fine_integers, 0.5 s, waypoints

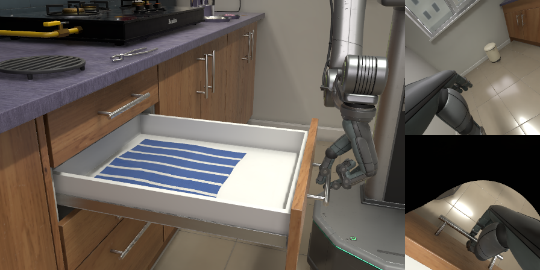R 501 -267 595, 1 -61 -79, 0 79 -61, 0, tips 17 47 146, 20 67 149, 8 54 74, -12 51 67, -26 50 60. L 729 266 912, 0 0 -100, -100 0 0, 114, tips 18 13 147, 25 -124 148, 5 -125 149, -15 -125 145, -33 -123 122. Camera 1328 -280 998, -89 -29 -35, -31 95 1
50065,-26675,59534,-39,29668,-10160,0,1711,4670,14632,1967,6731,14924,770,5408,7435,-1204,5141,6668,-2617,4989,6027,72869,26641,91192,22203,-22211,-36,11420,1789,1260,14701,2509,-12410,14842,479,-12451,14910,-1495,-12533,14464,-3345,-12296,12239

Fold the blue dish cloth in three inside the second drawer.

50054,-26659,59632,-35,29673,-10151,1545,1780,3274,14809,1754,7997,14862,782,5214,8410,-1192,4812,7838,-2471,4630,6996,72867,26628,91226,22211,-22222,-27,11420,1789,1260,14701,2510,-12410,14842,479,-12451,14910,-1495,-12533,14464,-3345,-12296,12239
